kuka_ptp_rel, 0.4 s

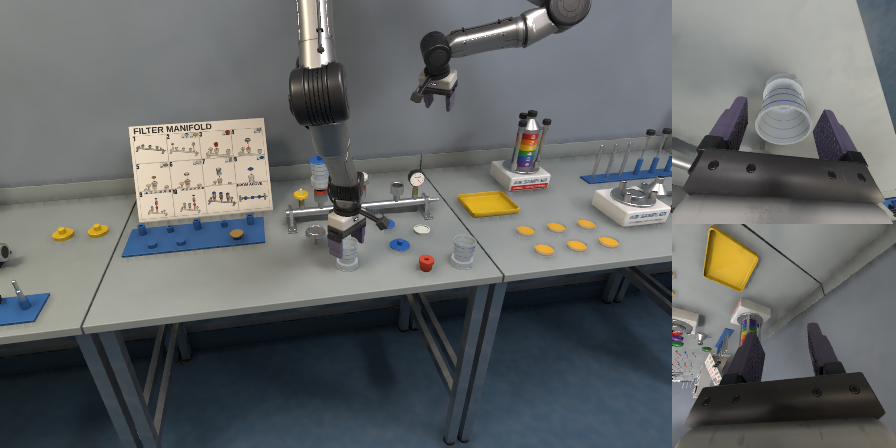R joints -57 23 -38 135 -42 -92 123, -10 -210 344, 9 -41 -91, 98 21 0, 53. L joints -35 26 -44 82 -13 -40 64, -49 219 69, 0 1 -100, -10 100 1, 80. Torso joints 748. Base. Camera -734 921 732, 61 -59 -52, -70 -71 -1

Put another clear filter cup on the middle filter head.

R: PTP_REL {A1 -0.03, A2 0.05, A3 0.04, A4 0.03, A5 0.02, A6 0.01, A7 0.01}
L: PTP_REL {A1 0.29, A2 -0.47, A3 -0.01, A4 -0.82, A5 -0.14, A6 0.35, A7 -0.04}
L: GRIP(69.9)
